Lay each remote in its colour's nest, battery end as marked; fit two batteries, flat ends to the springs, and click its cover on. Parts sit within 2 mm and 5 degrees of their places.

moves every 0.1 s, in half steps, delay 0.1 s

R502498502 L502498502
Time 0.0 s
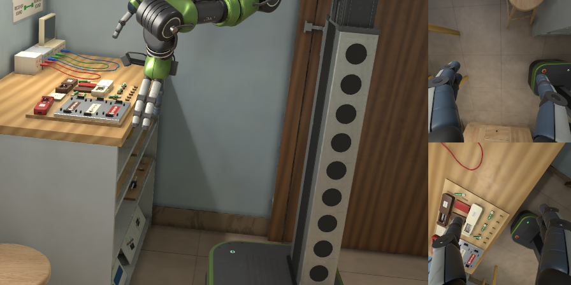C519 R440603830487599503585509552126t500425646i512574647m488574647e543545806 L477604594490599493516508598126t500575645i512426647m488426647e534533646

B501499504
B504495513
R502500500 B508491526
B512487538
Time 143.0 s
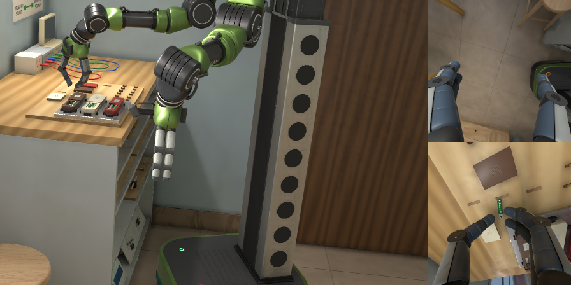C519 R399633770500600499597500474016t500483645i512516647m488516646e498570793 L485626577492599491487508599126t500575645i512426647m488426647e524555644

R502430502
R502432502
R502446502
R502462502
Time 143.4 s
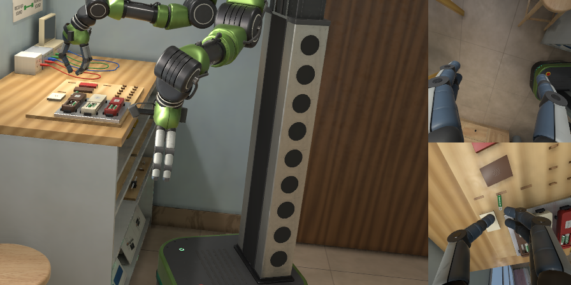C519 R399622770500600499597500474016t500483645i512516647m488516646e498570793 L485626577492599491487508599126t500575645i512426647m488426647e524555644

R500478502
hold
hold
hold
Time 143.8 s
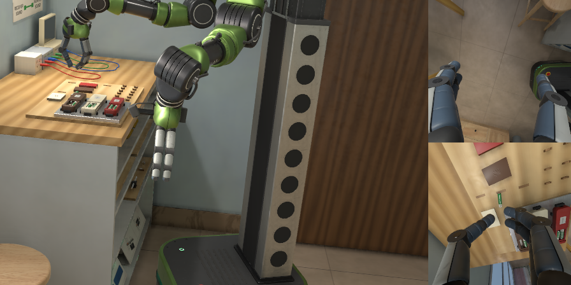C519 R399619769500600499597500474016t500483645i512516647m488516646e498570793 L485626577492599491487508599126t500575645i512426647m488426647e524555644

R502502502
R502510502e498510500 L502508502e498508500
R502526502e498526500 L502524502e498526500
R502544502e498542500 L502544502e498542498
R502554502e498550500 L500552502e498550498
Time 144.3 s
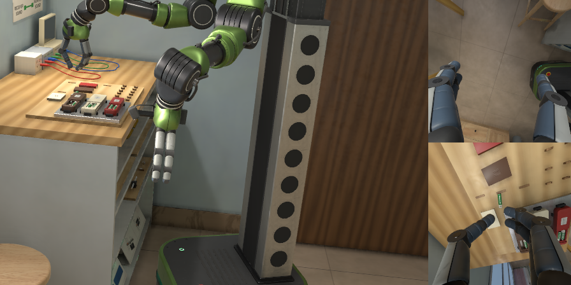C519 R399622770500600499597500474016t500483645i512516647m488516646e498573793 L485629577492599491487508599126t500575645i512426647m488426647e524559644

R502554502e498552500 L500552502e498550498
R502544502e496548499 L500542502e500548500
Re496532499 Le500532500
hold
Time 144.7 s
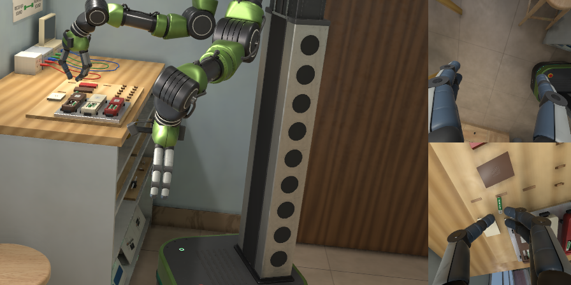C519 R399631770500600500597500474016t500483645i512516647m488516646e498582793 L485638577492599491487508599126t500575645i512426647m488426647e524568644

L502498502
hold
hold
hold
R500508502502500500500
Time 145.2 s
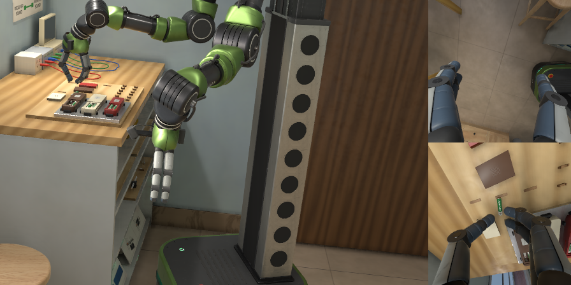C519 R399631770500600499597500474016t500483645i512516647m488516646e498582793 L485638577492599491487508599126t500575645i512426647m488426647e524568644

R500516502 L502498502
R502528502
R502532502
R504526503
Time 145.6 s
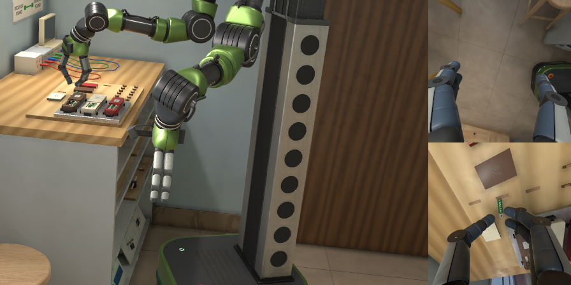C519 R399636770500600501597500474016t500483645i512516647m488516646e498582793 L485638577492599491487508599126t500575645i512426647m488426647e524568644

hold
R502504502
hold
hold
R500482502
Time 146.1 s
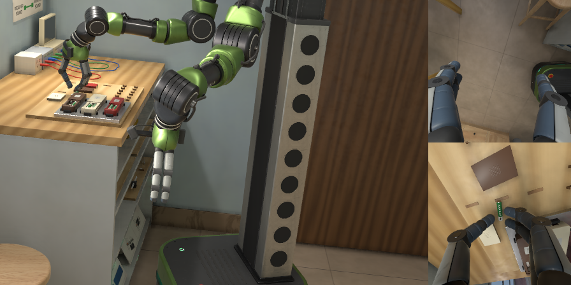C519 R399637770500600500597500474016t500483645i512516647m488516646e498582793 L485638577492599491487508599126t500575645i512426647m488426647e524568644

R500466502
R502452502
R502454502
R502468502
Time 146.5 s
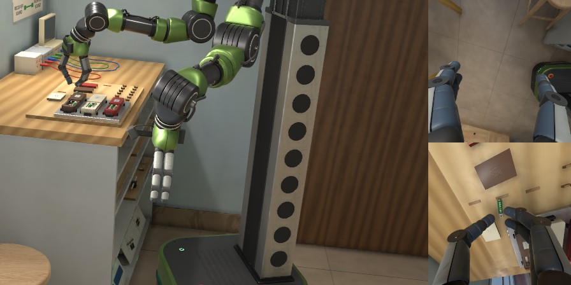C519 R399632770500600500596501474016t500483645i512516647m488516646e498582793 L485638577492599491487508599126t500575645i512426647m488426647e524568644

R502484502
hold
hold
hold
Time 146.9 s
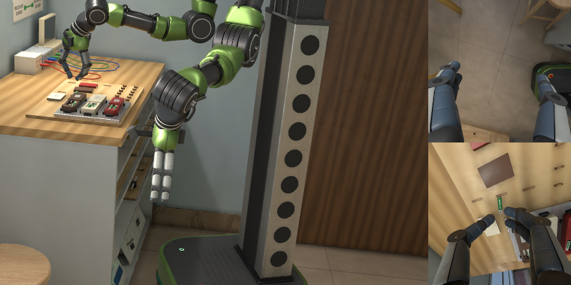C519 R399629770500600500597500474016t500483645i512516647m488516646e498582793 L485638577492599491487508599126t500575645i512426647m488426647e524568644

B496502500
B485506501
B472511501
R510492502 B466514501
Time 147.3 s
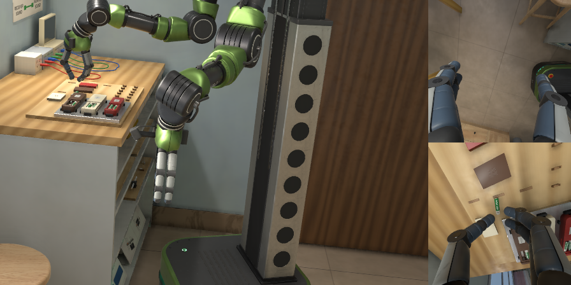C519 R404630769500600500597500474016t500483645i512516647m488516646e504582792 L490639576493599490486509599126t500575645i512426647m488426647e531568643

B471512501
B484506501
hold
hold
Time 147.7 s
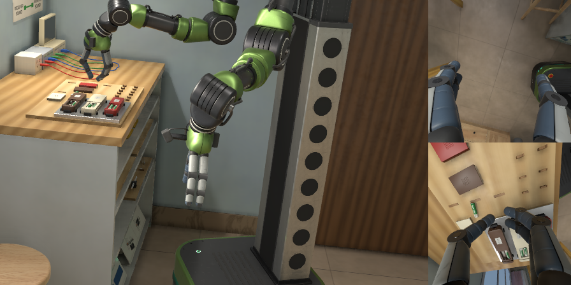C519 R416627768499600501597501474016t500483645i512516647m488516646e513582791 L503638575491599491486508599126t500575645i512426647m488426647e540568642

hold
hold
hold
hold
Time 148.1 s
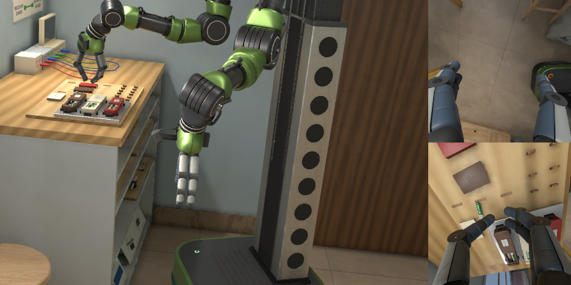C519 R413629768500600500597500474016t500483645i512516647m488516646e512582791 L500638576493599490486508599126t500575645i512426647m488426647e539568643

hold
hold
hold
hold
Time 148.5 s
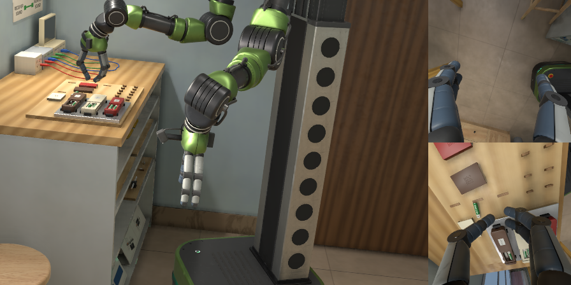C519 R414629768500600500597500474016t500483645i512516647m488516646e512582791 L500638575493599491486508599126t500575645i512426647m488426647e539568642

hold
hold
R477496506
R450500510
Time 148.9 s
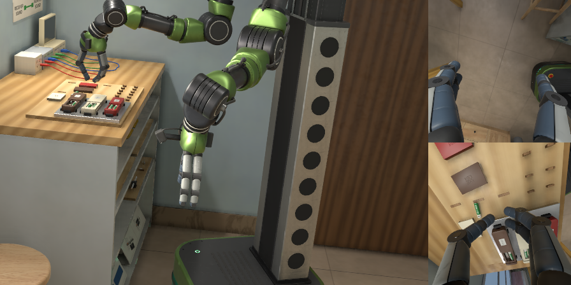C519 R413628768500600500597500474016t500483645i512516647m488516646e512582791 L500638575492599491486508599126t500575645i512426647m488426647e539568642

R425514512
R425532512
R446544509
R475542506
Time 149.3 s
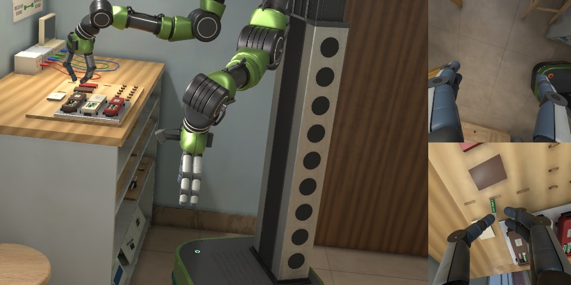C519 R400633769500600500597500474016t500483645i512516647m488516646e501579789 L500638575493599491486508599126t500575645i512426647m488426647e539568642

R495528505
R502512502
hold
hold
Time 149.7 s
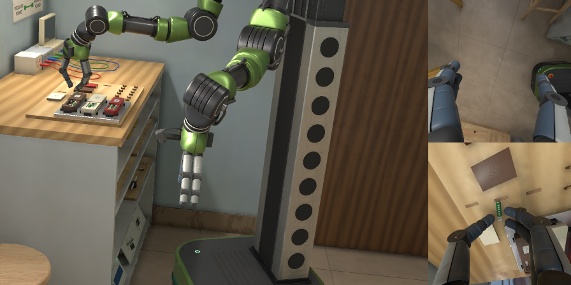C519 R400637770500600500597500474016t500483645i512516647m488516646e500579788 L500638575492599491486508599126t500575645i512426647m488426647e539568643

R500500502
hold
hold
R502494502 L502492502
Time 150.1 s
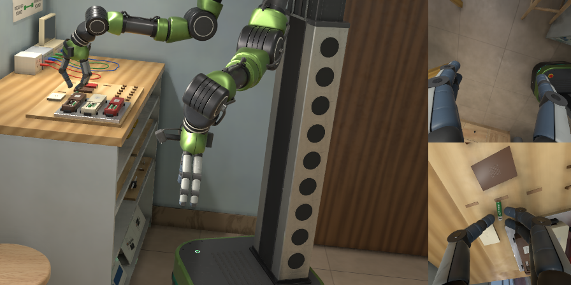C519 R399637770500600500597500474016t500483645i512516647m488516646e500579788 L500638575492599491486508599126t500575645i512426647m488426647e539568642

R502482502e498482500 L502480502e498480498
R502464502e498464500 L500462502e498462498
R502448502e498450500 L500448502e498448498
R502444502e498448500 L501442504e498448500
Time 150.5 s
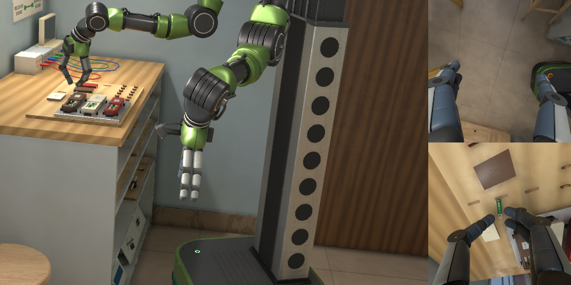C519 R399630770500600500597500474016t500483645i512516647m488516646e500574788 L500632575492599490486508599126t500575645i512426647m488426647e539563642

R502448502e498448500 L501446504e498448500
R502462502e496456499 L502462502e498456498
L502480502
hold
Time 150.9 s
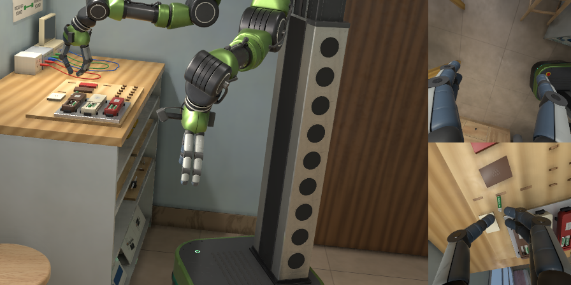C519 R399624770500600500597500474016t500483645i512516647m488516646e500567788 L500626576492599491486508599126t500575645i512426647m488426647e539555642

hold
hold
hold
R502516502498502500500
R500534502
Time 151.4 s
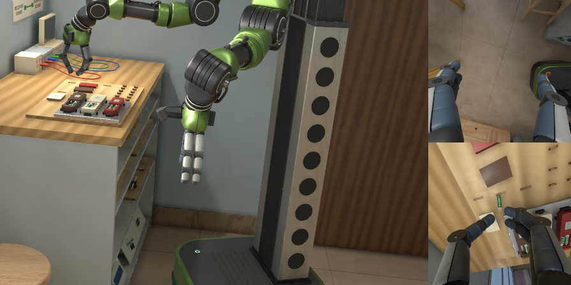C519 R399625770500600500597500474016t500483645i512516647m488516646e500567788 L500626575492599491486508599126t500575645i512426647m488426647e539556643

R499550504
R499554504
R500548502
R502538502
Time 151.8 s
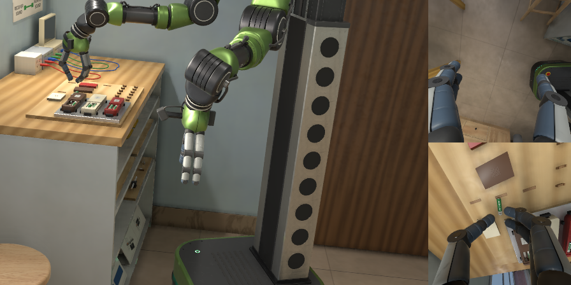C519 R399633770500600500596500473016t500483645i512516647m488516646e499566788 L500626575492599491486508599126t500575645i512426647m488426647e539556643

R502522500
hold
hold
hold
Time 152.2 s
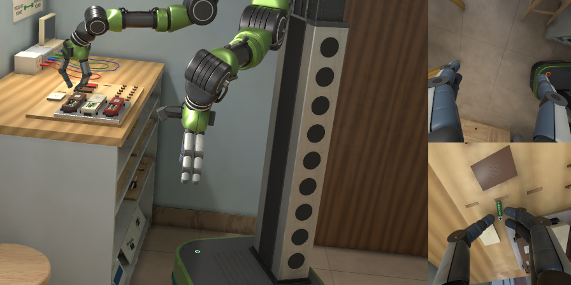C519 R399637770500600500596500473016t500483645i512516647m488516646e498566788 L500626575492599491486508599126t500575645i512426647m488426647e539556643

R502512502t500504500i500495500m500496500
R500524502m500495500
R500526502t500504500i500495500
R500520502t500504500i500494500m500495500
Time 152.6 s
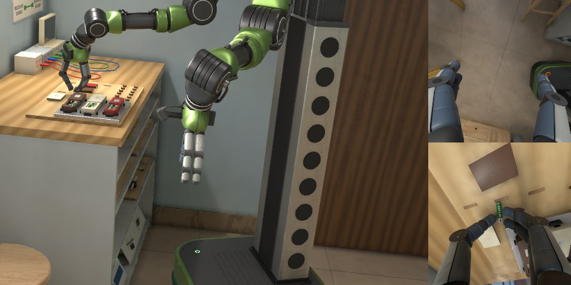C519 R399641770500600500596500473007t500487645i512511647m488512647e497566788 L500626575492599491486508599126t500575645i512426647m488426647e539556643

R502512502t500504500i500495500m500495500
Rt500504500i500494500m500495500
Rt500504500i500500499m500495500
Rt500502499i500498499m500499499
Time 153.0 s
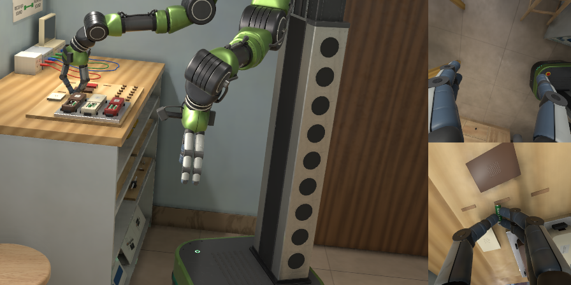C519 R399642769500600500596500473000t500490646i512507647m488508647e497566788 L500626575492599491486508599126t500575645i512426647m488426647e539556643

Rt500505498i500495498m500497498
hold
R504502499500502500500t500505498m500496499
R511502494500506500500
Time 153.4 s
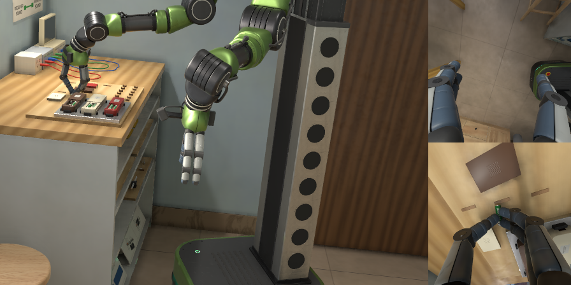C519 R399642769500600500596500473000t500491645i512507647m488507646e497566788 L500626575492599491486508599126t500575645i512426647m488426647e539556643

R520502491500514500500i500495498
R530502491500520500500
R540502492500526500500
R548504494500530498500m500498499
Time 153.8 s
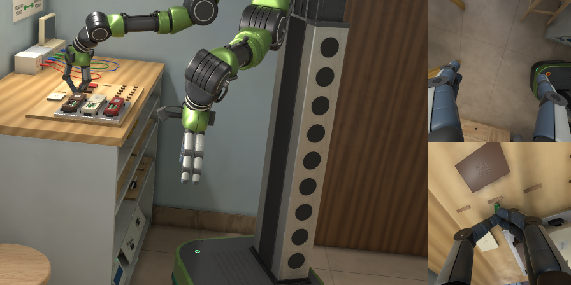C519 R403641768499600500593501463000t500493644i512504645m488505646e500567787 L500626575492599491486508599126t500575645i512426647m488426647e539556643

R550504494498534498500
R552504494498534498500
R551504496500534498500
R551504496500534498500
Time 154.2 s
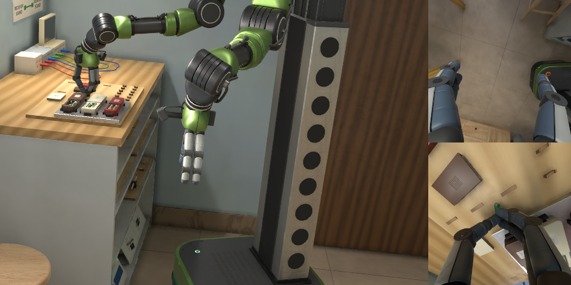C519 R412641766500600500582500443000t500493644i512504645m488504645e505568788 L500626575492599491486508599126t500575645i512426647m488426647e539556643

R552504494500534498500
R552504494500536500500
R552504494500536498500
R552504494500534498500
